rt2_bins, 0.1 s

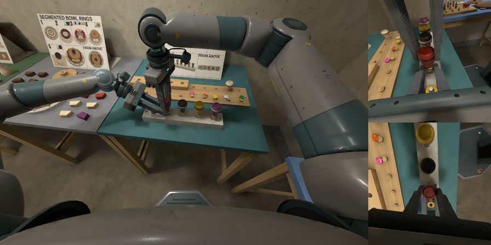R 507 76 103, 0 0 -100, -94 34 0, 40. L 508 84 50, -11 -84 -53, -99 13 0, 26. Base. Camera 129 2 470, 59 0 -80, 0 -100 0

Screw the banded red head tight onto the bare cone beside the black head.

0 128 128 127 128 128 86 196 128 128 127 128 128 128 255 128 128 128
